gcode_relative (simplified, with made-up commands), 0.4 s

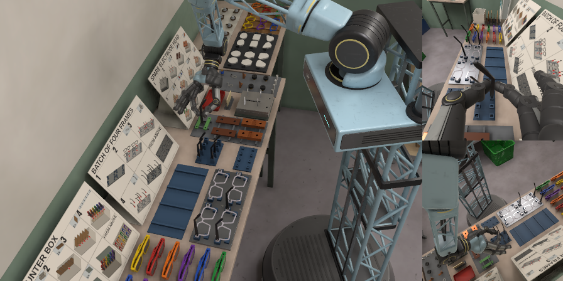R 508 -311 220, 32 75 -58, 92 -39 1, 3, tips 0 -15 175, 30 95 176, 0 12 178, -30 95 176. Camera 528 1028 1390, -2 -71 -71, -99 10 -7

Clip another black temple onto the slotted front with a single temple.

G91 G1 X3.1 Y81.3 Z5.5 A0.1 B0.3 C-0.3 S0.0
